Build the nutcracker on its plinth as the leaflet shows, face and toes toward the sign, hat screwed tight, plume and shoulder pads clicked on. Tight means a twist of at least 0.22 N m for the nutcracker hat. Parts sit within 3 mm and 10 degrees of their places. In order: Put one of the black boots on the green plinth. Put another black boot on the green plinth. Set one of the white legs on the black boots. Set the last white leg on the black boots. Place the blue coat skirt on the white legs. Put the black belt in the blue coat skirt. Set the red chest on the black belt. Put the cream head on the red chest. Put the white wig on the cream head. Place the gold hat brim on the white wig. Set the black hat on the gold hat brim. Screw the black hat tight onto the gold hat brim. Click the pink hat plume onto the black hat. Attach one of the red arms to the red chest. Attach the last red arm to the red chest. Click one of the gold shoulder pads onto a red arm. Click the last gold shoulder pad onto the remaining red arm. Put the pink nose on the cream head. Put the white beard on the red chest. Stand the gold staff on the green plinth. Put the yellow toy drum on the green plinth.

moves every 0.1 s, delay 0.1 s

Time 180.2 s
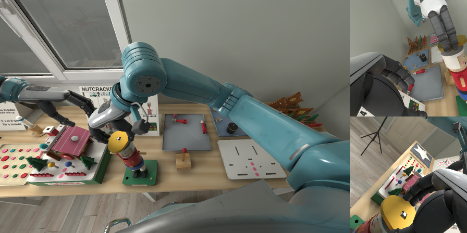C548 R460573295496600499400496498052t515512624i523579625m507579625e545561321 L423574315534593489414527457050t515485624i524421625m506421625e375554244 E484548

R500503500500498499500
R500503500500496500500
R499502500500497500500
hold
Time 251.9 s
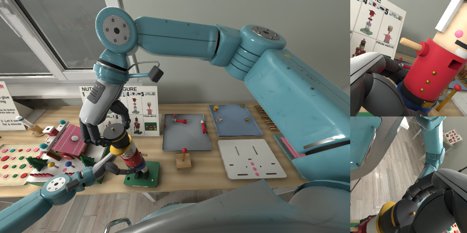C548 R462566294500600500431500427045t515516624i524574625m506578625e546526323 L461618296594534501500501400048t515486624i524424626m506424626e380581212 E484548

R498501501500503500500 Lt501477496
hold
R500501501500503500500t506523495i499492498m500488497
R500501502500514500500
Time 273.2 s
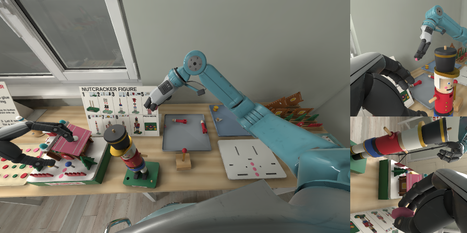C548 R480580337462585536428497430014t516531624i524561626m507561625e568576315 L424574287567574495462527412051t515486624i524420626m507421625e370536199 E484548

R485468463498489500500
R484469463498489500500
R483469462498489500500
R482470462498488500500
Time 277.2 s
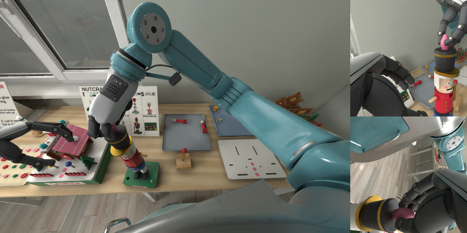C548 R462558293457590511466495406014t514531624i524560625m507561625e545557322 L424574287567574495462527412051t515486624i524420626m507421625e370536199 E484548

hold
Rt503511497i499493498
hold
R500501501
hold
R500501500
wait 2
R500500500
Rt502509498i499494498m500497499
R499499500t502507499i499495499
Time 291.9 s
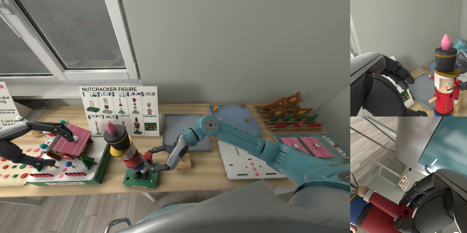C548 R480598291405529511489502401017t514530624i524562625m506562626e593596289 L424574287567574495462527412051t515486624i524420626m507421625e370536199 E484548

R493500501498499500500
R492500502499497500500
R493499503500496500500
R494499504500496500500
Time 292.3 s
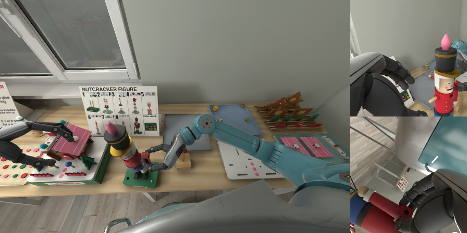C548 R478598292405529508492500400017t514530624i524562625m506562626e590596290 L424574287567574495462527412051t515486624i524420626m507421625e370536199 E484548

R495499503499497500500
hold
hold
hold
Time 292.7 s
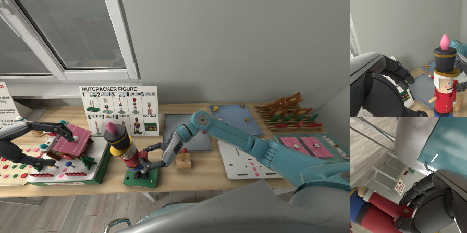C548 R476598292404529504495499400017t514530624i524562625m506562626e586597292 L424574287567574495462527412051t515486624i524420626m507421625e370536199 E484548

Rt501507498i499496498m500496498 L496499510504509502500
Rt499500500i500499500m500499500 L491499520507518505500e498566537
Rt500499500i500501500m500501500 L487500527508523507500
R502500501t500499500i500502500m500502500 L488500529509526508500
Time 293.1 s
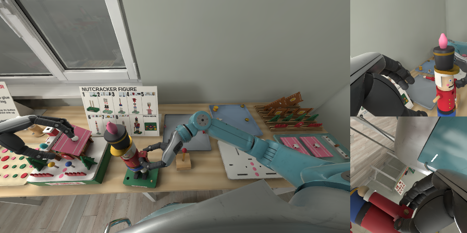C548 R476598292404529504495499400019t514529625i524563625m506563626e586596292 L421573292562578489446531422050t515486624i524420626m507421625e370550206 E484548

R513497500t500498500i500503500m500503500 L489500530510527508500
R525494500499501499500t500498500i500503500m500503500 L489499529510527508500
R534495505496506495500t500493500i500508500m500508500 L489499529510527508500
R538499513493512490500t500499500i500502500m500502500 L489500528510527508500
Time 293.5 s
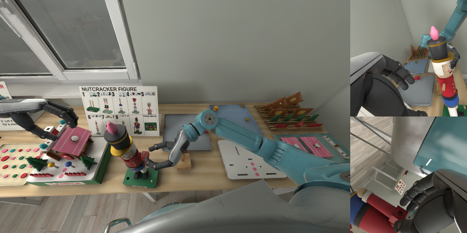C548 R483596293405530506493498400024t514527625i524567625m506566626e591595291 L416573304546586479418533454050t515486624i524420626m507421625e375565235 E484548

R536506522490516487500t501496500i500504500m500505499e537475493 L490500526510525508500e520480551
R533512530489517486500m500502499 L491499522509521507500e517475541
R531515534489518485500 L494499512505513505500e510481522
R529516535489518485500 L498500504
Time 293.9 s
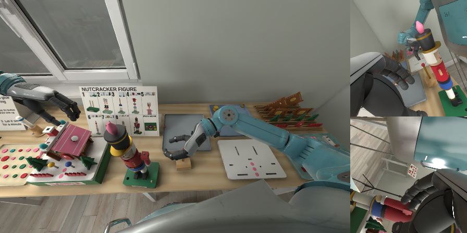C548 R499601304416550521469488406034t515523625i524571626m506572625e606585287 L411574314530593478405528488050t515486624i524420626m507421625e384558257 E484548

R529516535489518485500
R529517536489518485500
R529518537490517485500
R528518537490517485500
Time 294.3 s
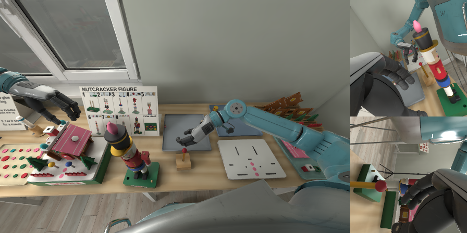C548 R510608318434569531445484418035t515522625i524572626m506572625e613578288 L411574314529593478404527490050t515486624i524420626m507421625e385556260 E484548

R528517537489518485500
R528517537489518485500
R528518537490518485500
R527518537490518485500
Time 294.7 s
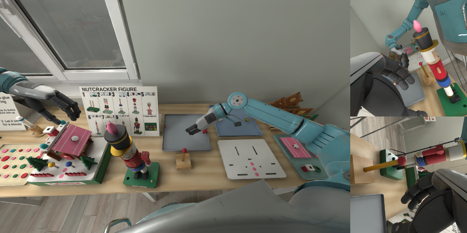C548 R523616334460586532423487438035t515522625i524572626m506572625e613574291 L411574314529593478404527489050t515486624i524420626m507421625e384556260 E484548

R527519538490518485500
R527519538489518485500
R526520538489518485500
R526521538490518485500
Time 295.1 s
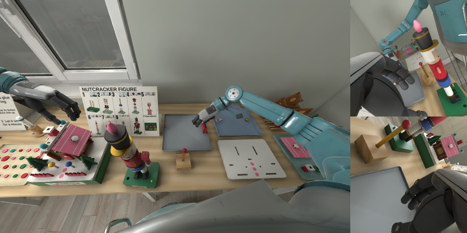C548 R537626353491597522406499465035t515522625i524572626m506572625e608574297 L411574314528593478404527489050t515486624i524420626m507421625e384556259 E484548

R526524537490518485500
R524525534490517485500
R516528522492513488500
R506529510495509491500
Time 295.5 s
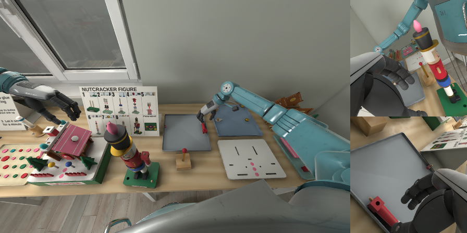C548 R549636367516599506402516489035t515522625i524572626m506572625e596574306 L411574314528593478404527489050t515486624i524420626m507421625e384556259 E484548

R501519503498505495500
R500507501
R500501500
hold
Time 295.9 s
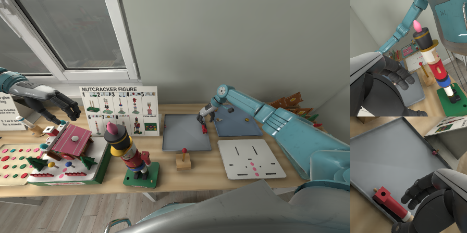C548 R550643368522598501403522495035t515522625i524572626m506572625e590576309 L411574314529593478404527489050t515486624i524420626m507421625e384556259 E484548

R498501500
R492506499
R487511498
R490514498
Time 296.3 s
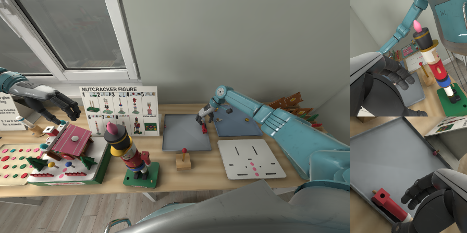C548 R548644368522598501403522495035t515522625i524572626m506572625e589577309 L411574314529593478404527489050t515486624i524420626m507421625e384556259 E484548

R497515499500500499500
R499513500
R500510500
R500505500
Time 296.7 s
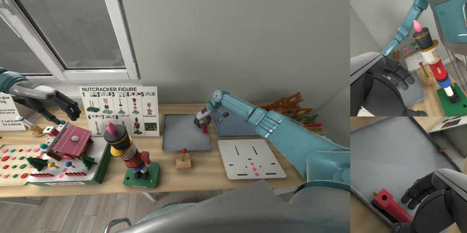C548 R546650368522597501403523494035t515522625i524572626m506572625e585579309 L411574314529593478404527489050t515486624i524420626m507421625e384556259 E484548

Rt500504500i500497500m500498500
R500500500t500509500i500491500m500492500
R500501500t500513500i500488500m500489500
Rt500511500i500488500m500488500
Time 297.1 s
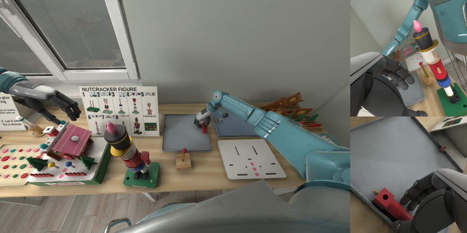C548 R546651368522597501403523494028t515525625i524569626m506569625e585579309 L411574314529593478404527489050t515486624i524420626m507421625e384556259 E484548

Rt500504500i500494500m500495500
Rt500503499i499498499m500500499
Rt501509497i499496498m500498498
R500498500t501515495i498493497m500495497
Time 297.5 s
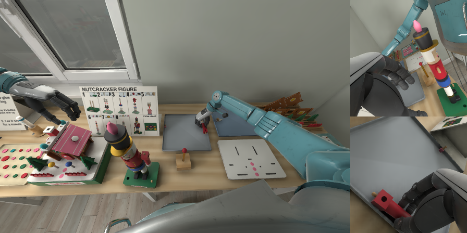C548 R546651368523597501403523495016t515530625i524561626m506561625e585579309 L411574314529593478404527489050t515486624i524420626m507421625e384556260 E484548

R500494500t502519494i498491497m500493497e506495501
R500490500t502517494
R500488500t502516495
R500487500
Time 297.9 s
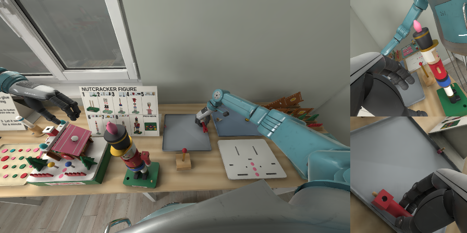C548 R546649367523597502403523494013t515532624i524561626m507561625e586578309 L411574314529593478404527489050t515486624i524420626m507421625e384556259 E484548

R500488500
R500493500
hold
hold
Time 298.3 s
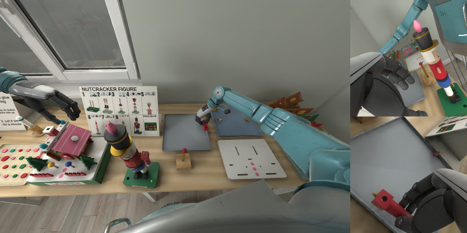C548 R546644367523597502403523494013t515532624i524561626m507561625e588576309 L411574314529593478404527489050t515486624i524420626m507421625e384556259 E484548

R497489500495505505500 L510505498495494495500t500497500i500503500m500503500e495503493
R491478498489510510500 L522510496489488490500t500495500i500505500m500505500e493511486
R482475494485514513500 L528513494484485487500i500505500m500505500e494519482
R473478489482516514500 L531514494483483486500t500496500i500505500m500504500e496525481
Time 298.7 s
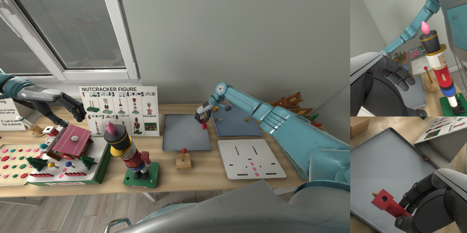C548 R544640367515599493401515500013t515532624i524561626m507561625e588575310 L416576313537589473408532479046t515484624i524423626m507423625e383558256 E484548

R469481487481517515500 L532515496483482485500t500498500i500502500m500501500e498529478
R469482486481517516500 L532515498483482485500t500490499i499506499m499505499
R469483485481517516500 L532515503483483485500t500499500i500502500m500501500
R469483484481517516500 L532515508483483485500t500493499i500504499m500504499
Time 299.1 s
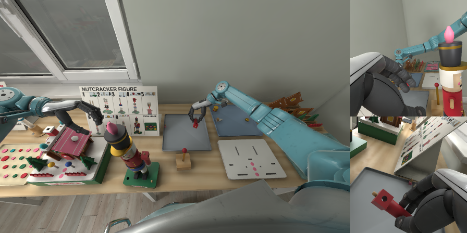C548 R529630360485592463404495526013t515532624i524561626m507561625e586577310 L432582312565568465427541445033t515476624i523429625m506429625e382569248 E484548

R468483484481517516500 L530516513482482485500t500503500i500498500m500499500
R467484485481517516500 L527516517482482485500i500498500
R467485485482518516500 L525516521483482485500m500498501
R467486484482518516500 L523515524483482486500
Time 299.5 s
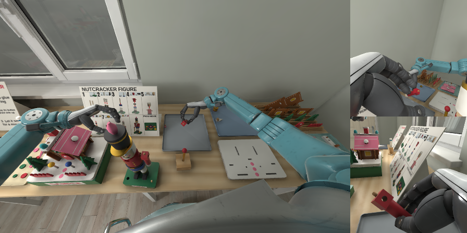C548 R514622353454571447416485553013t515532624i524561626m507561624e588583304 L445587319586542470454536419034t515478624i524428625m506429625e385579243 E484548

R468486483481517516500e507517480 L523514525483482486500
R467486482481517516500 L524514524483482485500
R467487482481517516500 L526513521483482486500e512516495
R467486482482517516500 L529511517484483487500e510513495
